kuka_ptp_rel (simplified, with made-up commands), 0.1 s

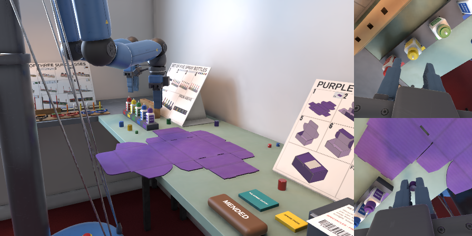R joints -35 2 95 0 -97 72, 382 -6 133, 0 -1 -100, -60 -80 1, 12. L joints 23 -1 101 0 -100 -74, 404 354 149, 0 0 -100, -78 -63 0, 39. Torso joints 793. Base. Camera -81 -1070 366, 44 86 -24, 89 -46 -1

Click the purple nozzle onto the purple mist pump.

R: PTP_REL {A1 -2.16, A2 2.79, A3 -2.89, A4 0.09, A5 -0.15, A6 1.72}
R: GRIP(0.0)
